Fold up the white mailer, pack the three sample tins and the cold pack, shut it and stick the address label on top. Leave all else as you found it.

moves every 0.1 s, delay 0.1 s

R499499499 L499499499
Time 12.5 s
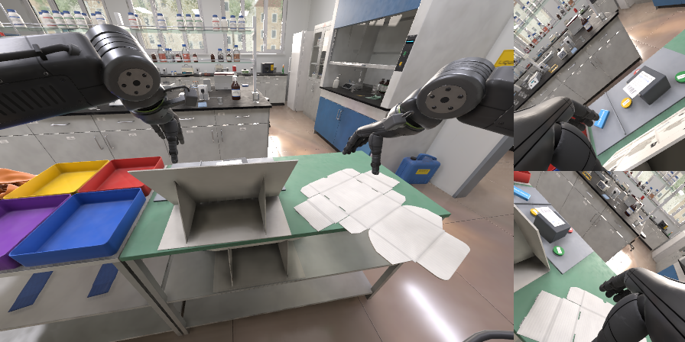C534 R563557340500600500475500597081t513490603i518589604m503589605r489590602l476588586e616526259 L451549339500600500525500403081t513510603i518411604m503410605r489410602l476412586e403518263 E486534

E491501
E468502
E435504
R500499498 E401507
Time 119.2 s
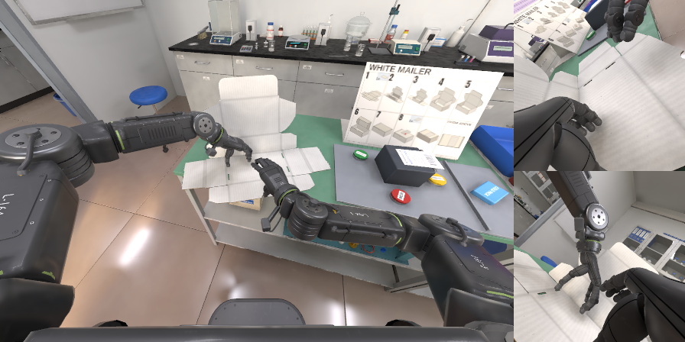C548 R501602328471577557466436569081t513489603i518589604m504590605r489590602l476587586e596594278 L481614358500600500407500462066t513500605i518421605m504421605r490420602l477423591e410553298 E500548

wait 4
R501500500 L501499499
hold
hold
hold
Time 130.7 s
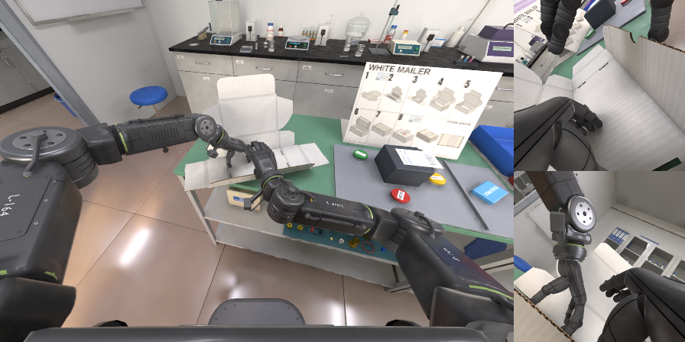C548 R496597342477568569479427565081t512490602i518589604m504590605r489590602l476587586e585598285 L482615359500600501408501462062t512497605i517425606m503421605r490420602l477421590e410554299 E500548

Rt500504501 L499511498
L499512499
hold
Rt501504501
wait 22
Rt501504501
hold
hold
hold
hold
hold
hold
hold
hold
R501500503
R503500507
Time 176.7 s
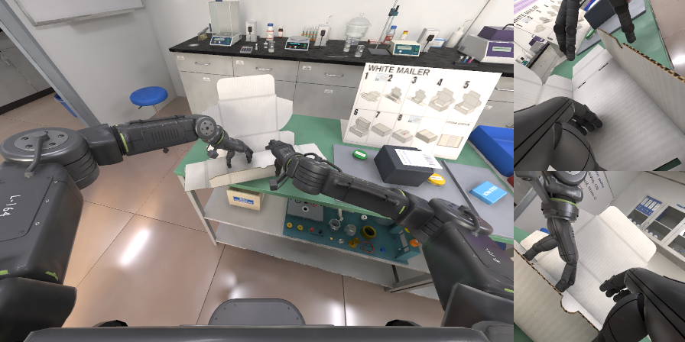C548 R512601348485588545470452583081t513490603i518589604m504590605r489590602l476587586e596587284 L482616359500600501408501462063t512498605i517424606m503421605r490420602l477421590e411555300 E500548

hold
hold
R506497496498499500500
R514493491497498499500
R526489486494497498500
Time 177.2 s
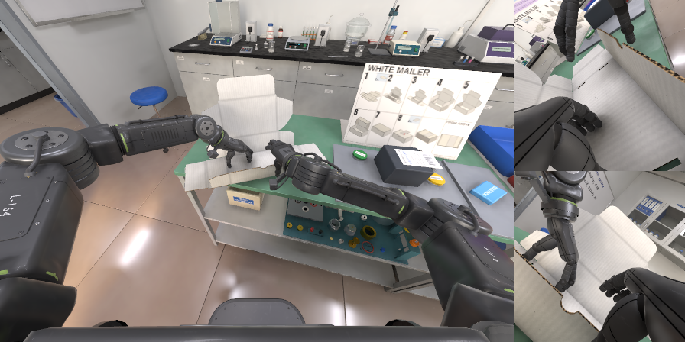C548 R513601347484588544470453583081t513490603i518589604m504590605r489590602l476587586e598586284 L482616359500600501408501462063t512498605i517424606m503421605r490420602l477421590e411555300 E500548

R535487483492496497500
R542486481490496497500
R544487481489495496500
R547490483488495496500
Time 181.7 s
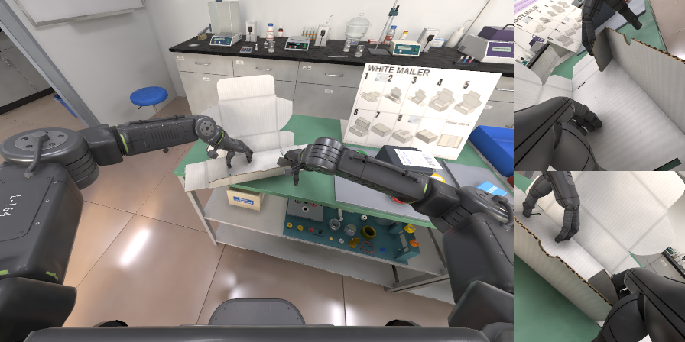C548 R527610344498600508476491597081t513490603i518586605m503590605r489590602l476587586e602577285 L482616359500600501408501462063t512498605i517424606m503421605r490420602l477421590e410555300 E500548

Rt500501500i500495501r500495500l500497502
R498500501t500505502i500495501m500498501r500491500l500494503e499495503
R496500502t500510503i500495501m500497501
R495499504t500513503i500494501m500496501e498491506
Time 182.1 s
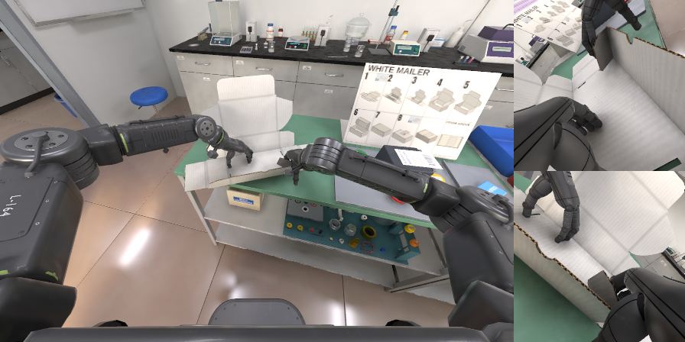C548 R527610344498600509476491597078t513494605i518581606m503588606r489582602l476582589e602576285 L482616359500600501408501462063t512498605i517424606m503421605r490420602l477421590e410555300 E500548

R494499504t500507502i500496501m500498500
R494499504t500506501i500497500m500498500e497490507
R494498504t500501500i500499500m500500499
R494498505t500502500i500498500m500499500
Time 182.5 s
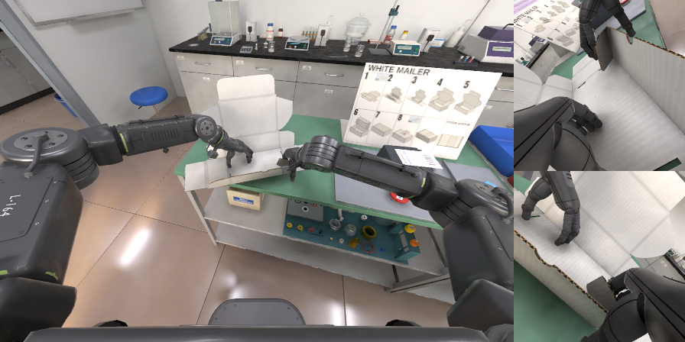C548 R525609345498600509476491597065t513503607i517577607m504585606r489581602l476581589e601573287 L482616359500600501408501462063t512498605i517424606m503421605r490420602l477421590e410554300 E500548

R494498505t500499500i500501500m500501500
R495499504t500501500i500499500m500500501
R496499502t500502500
Rt500505501i500495500m500496500r500497500l501498501
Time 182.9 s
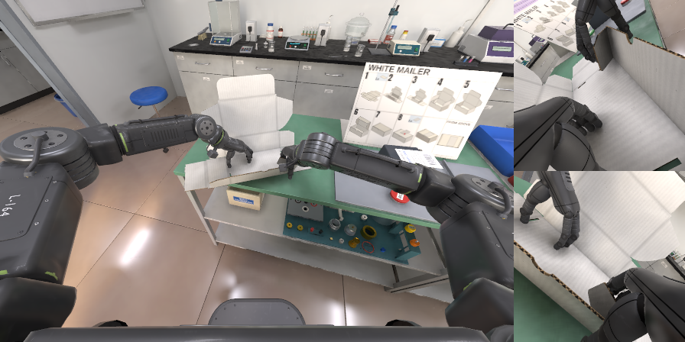C548 R524608346498600508476491597064t513504607i517576607m503586606r489581602l476581589e599573289 L482615359500600501408501462063t512498605i517424606m503421605r490420602l477421590e410554300 E500548

hold
hold
Rt500502500r500498500l500498501
Rt500502500i500498500m500499500
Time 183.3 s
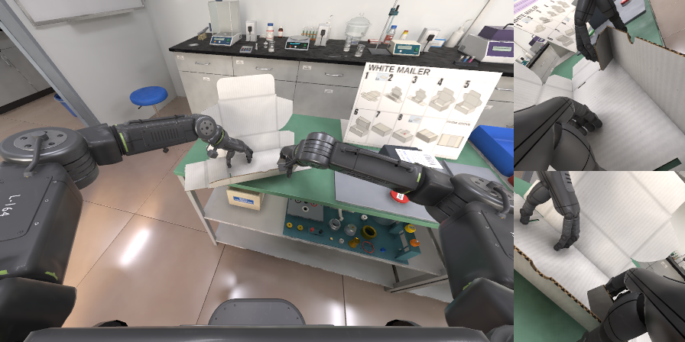C548 R523608346498600509476491597057t513508607i517573607m504582606r489578602l477579590e599573289 L482615359500600501408501462063t512498605i517424606m503421605r490420602l477421590e410554300 E500548

hold
Rt500496499i501500499m500500499
Rt500499500i501498500m500499500
Rt500501500
Rt500504500i500496500m500498500r500498500l500498501
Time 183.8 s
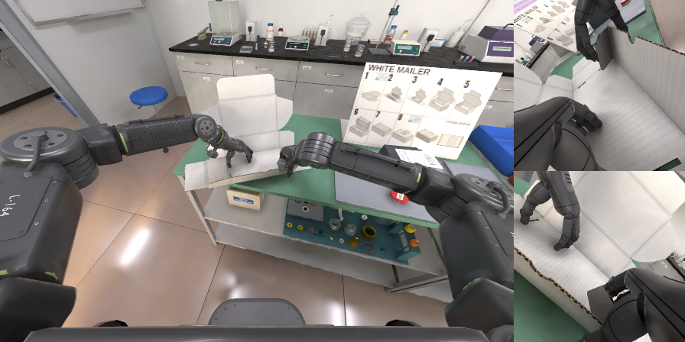C548 R523608346498600509476491597057t513507607i517573606m504581606r489577602l477578591e599573289 L482615359501600501408501462063t512498605i517424606m503421605r490420602l477421590e410554300 E500548

Rt500504499
Rr500498500
Rt500502499i500497500m500498500r500498500l500498501
Rt500502499i500496499m500497500r500497500l500497500
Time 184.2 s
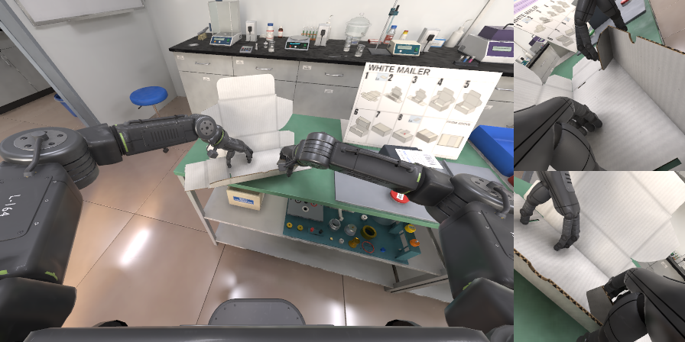C548 R523608346498600509476491597051t513512606i517571606m504580606r490575602l477576591e599573289 L482615359500600501408501462063t512498605i517424606m503421605r490420602l477421590e410554300 E500548

Rt500503499i500495499m500496500r500496500l500497500
Rt500504498i500494499m500495499r500495500l500496500
Rt500509498i500489499m500490499r500491500l500492500
Rt500509498i500489499m500490499r500490500l500491500
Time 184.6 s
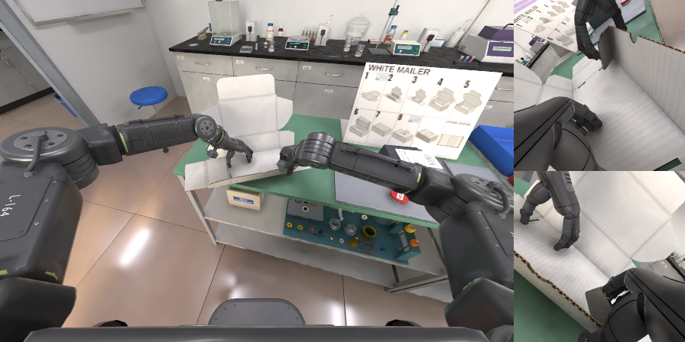C548 R523608346498600509476491597043t513515605i517567605m504575605r490571602l477572592e599573289 L482615359500600501408501462063t512498605i517424606m503421605r490420602l477421590e410554300 E500548

Rt500508498i500490499m500492500r500491500l500492500
Ri500492499m500494500r500492500l500493500
Rt499500500i500496500r500494500l500494500
Rt500498501m500497500r500495500l500495500
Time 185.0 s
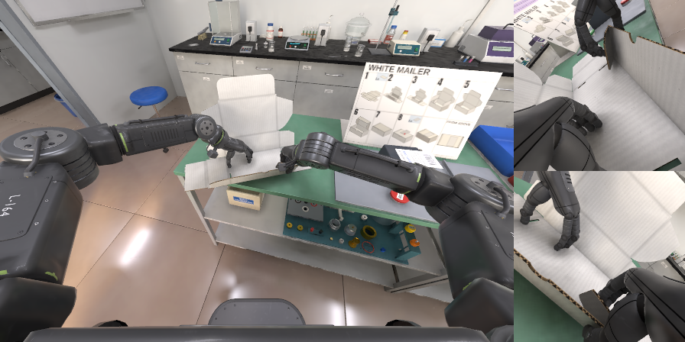C548 R523608346498600509476491597024t513524603i517556604m504564605r490558602l477560592e599573289 L482615359500600501408501462063t512498605i517424606m503421605r490420602l477421590e410554300 E500548

Rt500500501i500498500m500498500l500496500
Ri500497500m500498500r500497500l500497500
Rt500503499i500496499m500498500
Rt500501499
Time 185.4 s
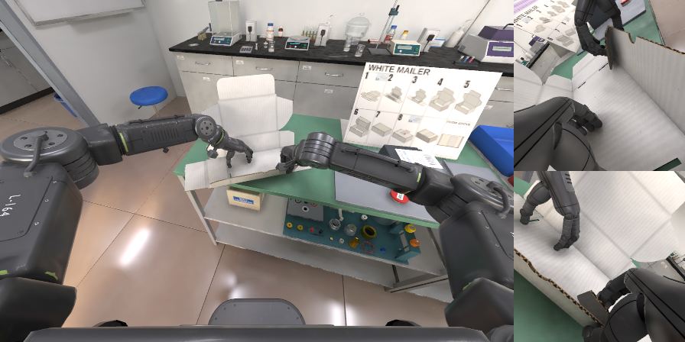C548 R523608346498600509476491597023t513523604i517555605m504561605r490554602l477556592e599573289 L482615359500600501408501462063t512498605i517424606m503421605r490420602l477421590e410554300 E500548

Rt500502499i500496499m500498500r500499500l500499500
Rt500502500i500497500r500498500l500498500
hold
Rm500499500
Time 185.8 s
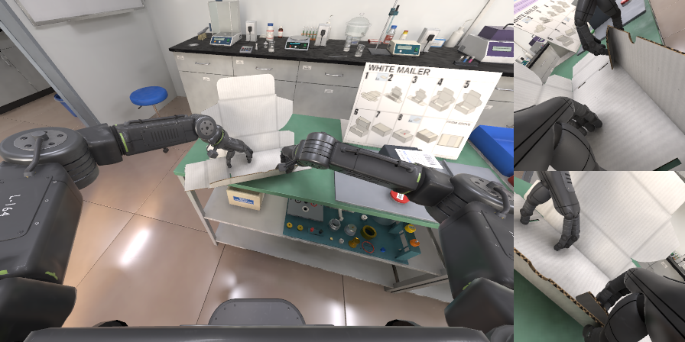C548 R523608346498600509476491597020t513523603i518553605m504559605r490553602l477554592e599573289 L482615359500600501408501462063t512498605i517424606m503421605r490420602l477421590e410554300 E500548

Rt500503500i500497500m500498500r500499500l500498500
Rt500505499i500496499r500499500
Rt500507499i500495499m500498500
hold
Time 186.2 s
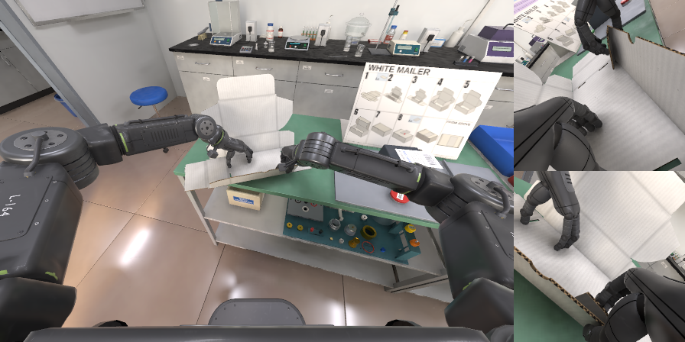C548 R523608346498600509476491597016t513525604i518552605m504557605r490551602l477552592e599573289 L482615359500600501408501462063t512498605i517424606m503421605r490420602l477421590e410554300 E500548

Rt501507498i500494499m500497500r500498500l500498500
Rt501506498i500494498r500497500
Rt501506498i500494498m500497499l500498500
Rt500506499r500498500
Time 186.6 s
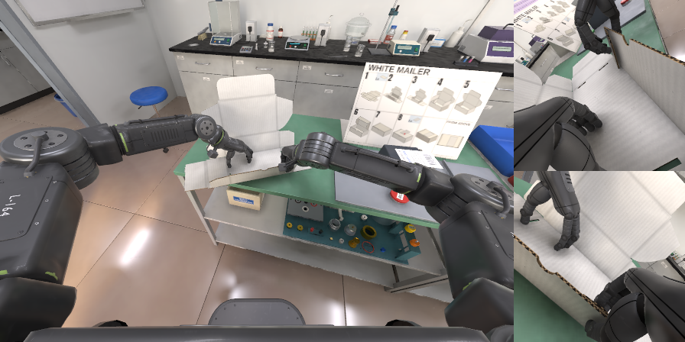C548 R523608346498600509476491597009t513530603i518548604m504554604r490548602l476550592e599573289 L482615359500600501408501462063t512498605i517424606m503421605r490420602l477421590e410554300 E500548

Ri499495499m500498500
Rl500499500
Rt501506498i499493498r500499500l500498500
Rt501507498i500492498m500498500r500498500
Rl501498500
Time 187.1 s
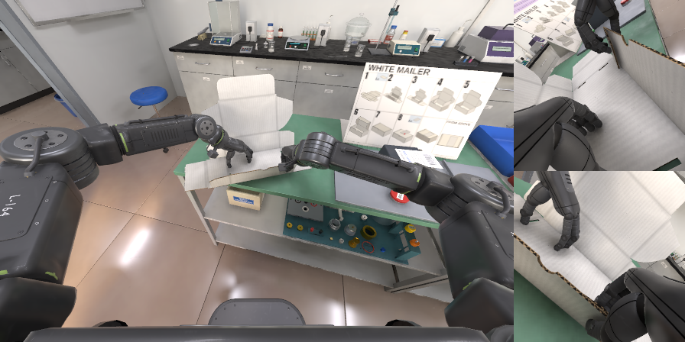C548 R523608346498600509476491597006t513530603i518548605m504551604r490545602l477547592e599573289 L482615359500600501408501462063t512498605i517424606m503421605r490420602l477421590e410554300 E500548

hold
R500501501499499500500t501508498i499492497m500498500r500498500l500498500
R502502501t501507498
R504503500t500503499i500496499m500499500r500499500l500499500
R507504500500498500500t500501500i501500500m500501500r500501500l500501500
R509504500t499500500i500501500m500502500r500502500l500502500 L499512499
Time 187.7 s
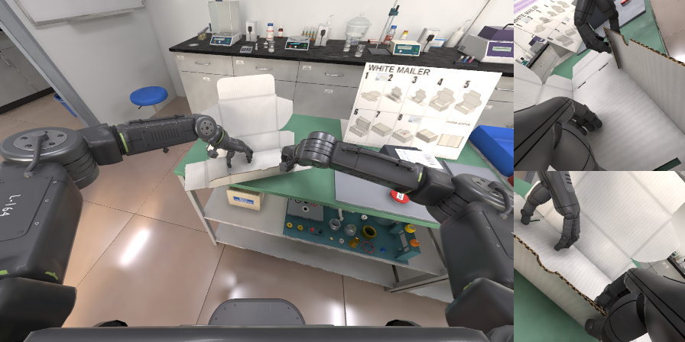C548 R524608346498600508475492597006t514530604i518548606m504549604r490544603l477545592e600573288 L482615359500600501408501462063t512498605i517424606m503421605r490420602l477421590e411554300 E500548

R509503501500498500500t499501500m500501500r500501500
R509502501500498500500t499500500m500501500r500501500
R509502500500498500500
R508502500500498500500t500494500i500505500m500506500r500506500l500506500
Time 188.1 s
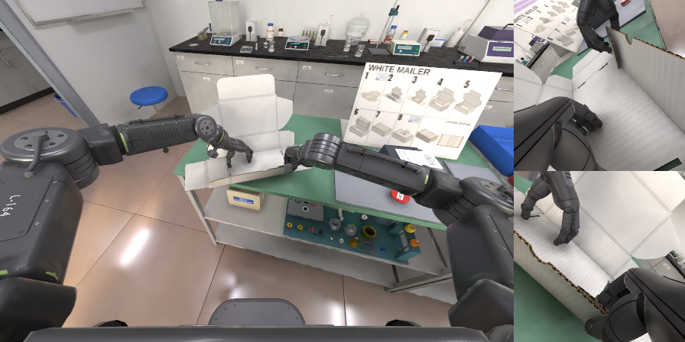C548 R527609347497600508473492596008t513530604i518550606m504551604r490546603l477547592e603572286 L482615359501600501408501462063t512498605i517424606m503421605r490420602l477421590e411554300 E500548

R508502500499498500500t500491500i500512499m500509500r500510500l500510500
R510501501499497500500t500494500i500509499m500506501r500510500
R514500502500496500500t500494501i500508499m500505501
R517499504500496500500t500494501i500506499m500505501r500507500l500508500
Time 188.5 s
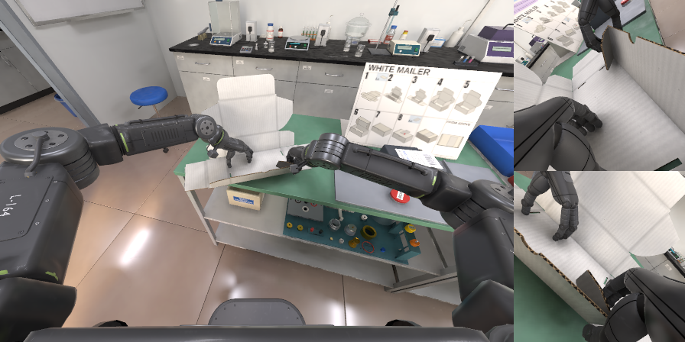C548 R530609347497600507470492595024t513523604i518561605m504558605r490556603l476557592e605572284 L482615359501600501408501462063t512498605i517424606m503421605r490420602l477421590e411555300 E500548

R520499505500496500500t500493500i500507499m500506500r500507500
R520498506500496500500t500493500i500503500m500506500r500507500l500508500
R520498507500495500500i500501501m500506500r500506500l500507500
R517497507500496500500t500494500i500501501m500505500r500506500l501506500
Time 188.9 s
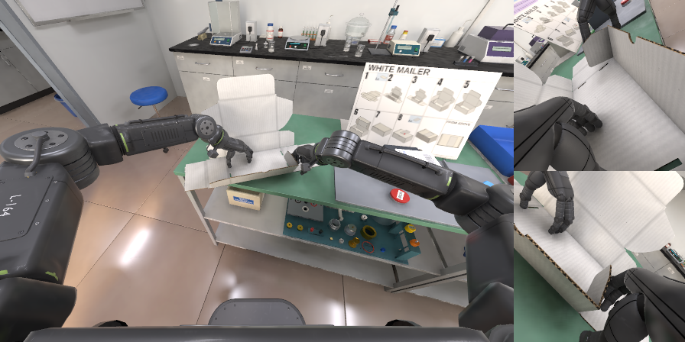C548 R536609348497600507466492594037t513516604i518567604m504564605r489563603l476564592e608571281 L482615359501600501408501462063t512499605i517425606m503421605r490420602l477421590e411555300 E500548

R514497506500497500500t500490500i500507501m500509500r500510500l501509499
R509498505t500486500i500512500m500513500r500513500l500511498e504493497
R504499503500499500500t500483500i500516500m500516500r500516499l500513496
Rt500484499i500513500m500515500r500516499l500512495
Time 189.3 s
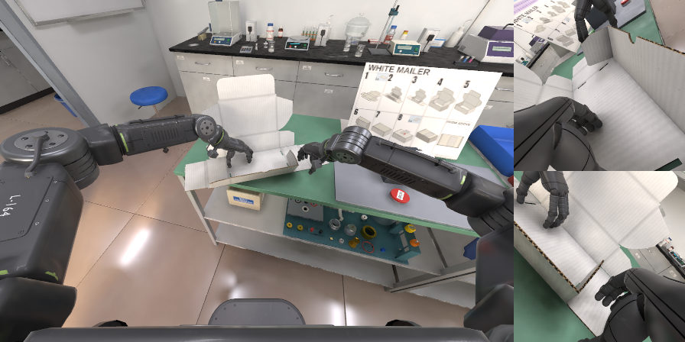C548 R541608350496600507462492592062t513503605i518576606m504577605r489576603l477578591e611568278 L482616359501600501408501462063t512499605i517425606m503422605r490420602l477421590e410555300 E500548

Ri500508499l500508496
R500500500i500505499
hold
R500500501
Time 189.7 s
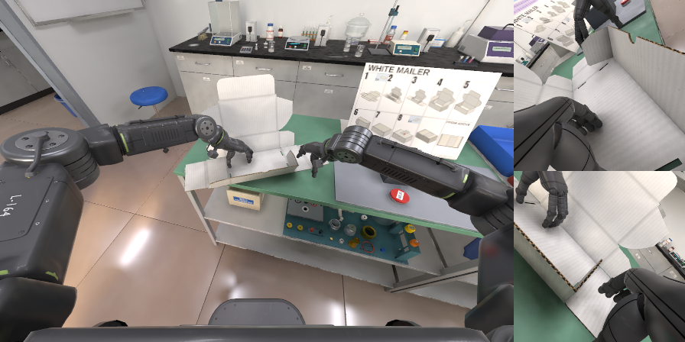C548 R541608350496600507462492592081t513490603i518587605m504589605r489590602l477587586e611568278 L482616359501600501408501462063t512499605i517425606m503422605r490420602l477421590e411555300 E500548

R502499502498499503500
R505497504495497506500
R509494506492496510500
R512492508490495514500
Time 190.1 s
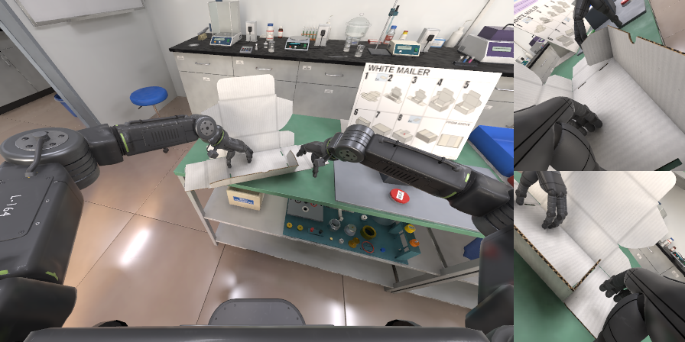C548 R542608351492600504461493592081t513490603i518589604m504590605r489590602l477587586e612568277 L482616359501600501408501462063t512499605i517425606m503422605r490420602l477421590e411555300 E500548

R514491510490495516500
R515490512489495517500
R515490514489496518500
R515490515490497519500
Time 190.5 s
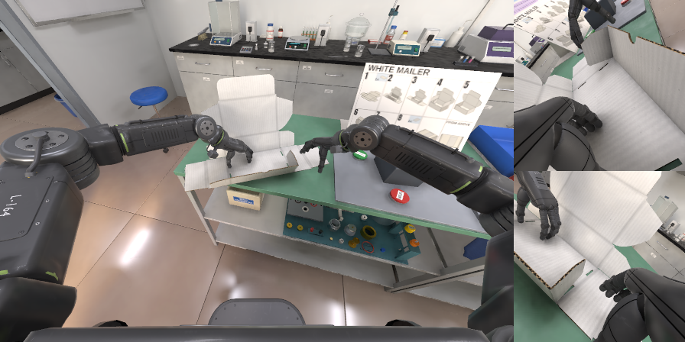C548 R546605353475596491456497590081t513490603i518589604m504590605r489590602l477587586e612567277 L482616359501600501408501462063t512499605i517425606m503422605r490420602l477421590e410555300 E500548

R514491517491498519500
R513491521492499519500
R511493527496501519500
R509496531499505518500
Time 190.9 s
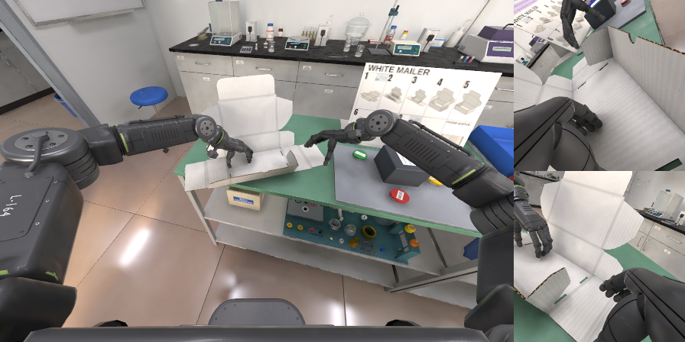C548 R550602358457588481455497589081t513490603i518589604m504590605r489590602l477587586e610569278 L482616359501600501408501462063t512499605i517425606m503422605r490420602l477421590e410555300 E500548

R507499532502511515500
R505501530503516512500
R503502527502519509500 L498512498
R502503525501520507500
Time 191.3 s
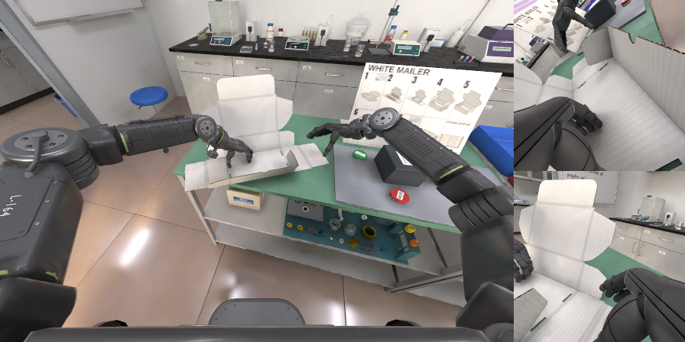C548 R553600369438578488467489594081t513490603i518589604m504590605r489590602l477587586e606574282 L482616359501600501408501462063t512499605i517425606m503422605r490420602l477421590e410555300 E500548

R501503525501521506500e499500501
R501504524500521505500
R500504525500521505500
R500504525500521505500
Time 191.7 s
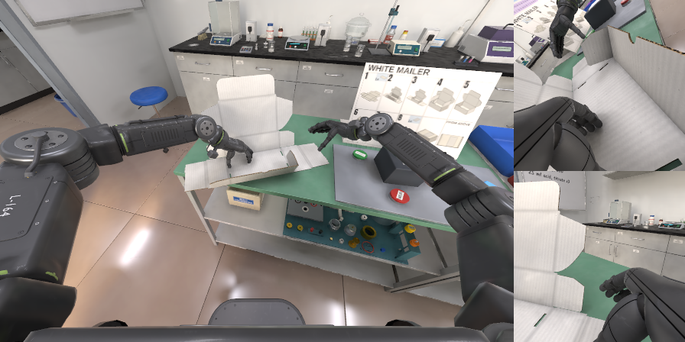C548 R553601378432573503490487599081t513490603i518589604m504590605r489590602l477587586e605574282 L482616359501600501408501462063t512499605i517425606m503422605r490420602l477421590e410555300 E500548

R500504526500521506500
R500504527500521506500
R500504529501521507500
R498505531502520507500
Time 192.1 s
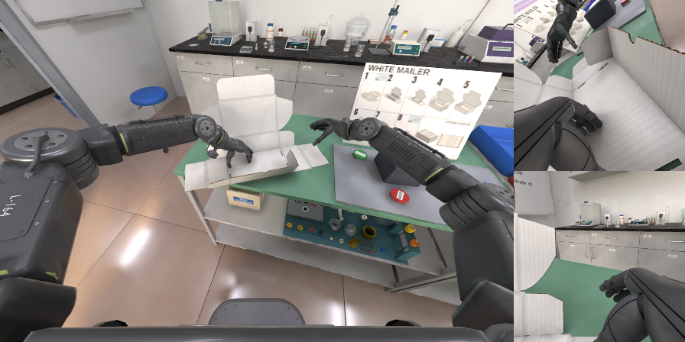C548 R554602386430569517512488599081t513490603i518589604m504590605r489590602l477587586e604573284 L482616359501600501408501462063t512499605i517424606m503422605r490420602l477421590e410555300 E500548

R498505536504516509500
R495505540506512510500
R492507542507507512500
R488510539507503513500
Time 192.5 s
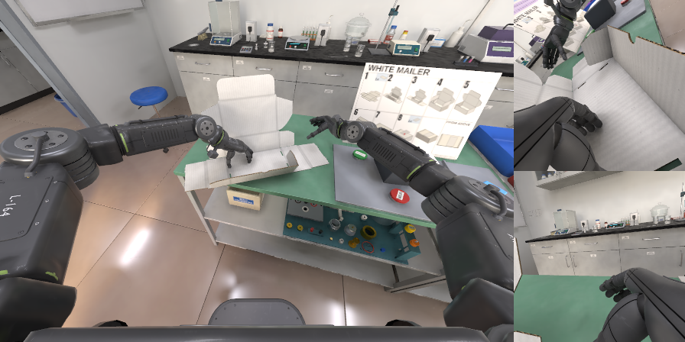C548 R553603398428561532531487594081t513490603i518589604m504590605r489590602l477587586e597575290 L482616359501600501408501462063t512499605i517424606m503421605r490420602l477421590e410555300 E500548

R478513528506501512500
R470512515505501511500
R469508504504501507500
R474504498503501504500
